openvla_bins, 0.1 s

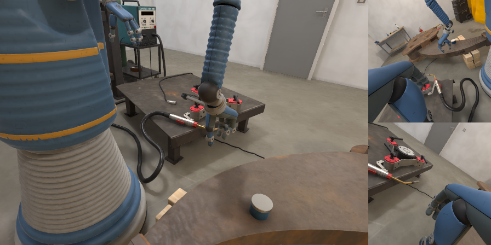R 156 70 990, -4 87 50, 66 -35 66, 68, tips 26 28 198, 42 121 200, 11 121 199, -19 65 107. L -386 -521 1305, -4 87 49, -92 -22 32, 154, tips 26 17 196, 37 -167 198, 7 -168 200, -22 -169 194. Camera 744, 4 -86 -50

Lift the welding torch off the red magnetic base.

121 119 141 127 126 127 112 128 128 128 128 128 128 128 128 128 128 128 128 128 128 128 128 128 128 255 128 128 128 128 128 128 128 128 128 128 128 128
